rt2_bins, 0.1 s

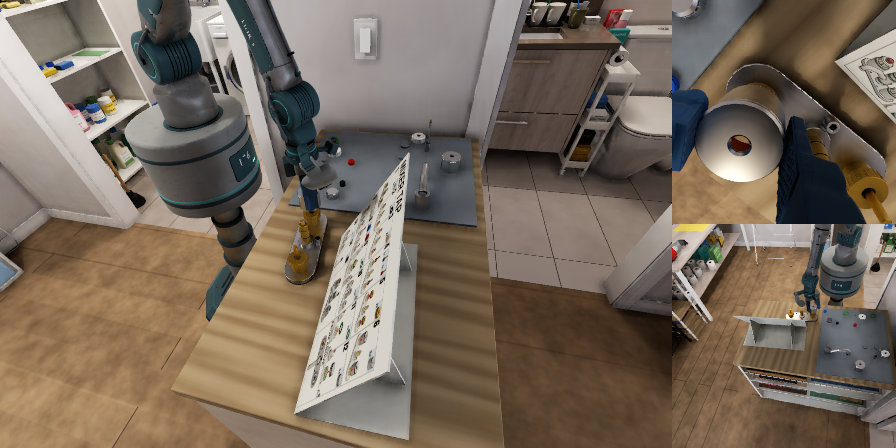R 448 -206 102, 0 0 -100, 47 -88 0, 55. Base. Camera 694 -761 615, -23 68 -70, 97 24 -8

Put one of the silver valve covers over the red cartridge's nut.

0 128 128 126 128 128 128 116 128 128 128
